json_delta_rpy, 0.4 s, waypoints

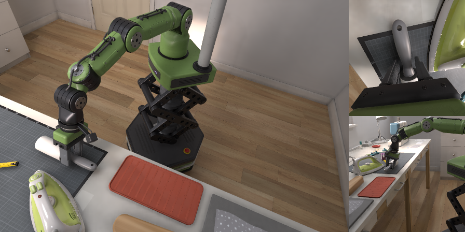R 532 373 788, 22 22 -95, 68 66 31, 42. Camera 429 818 1432, -34 -59 -74, -91 39 12

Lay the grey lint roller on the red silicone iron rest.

{"arm": {"position": {"x": 0.1, "y": 0.2, "z": 0.2}, "rotation": {"roll": -0.1, "pitch": 0.1, "yaw": 0.0}, "grip": 0.02}}
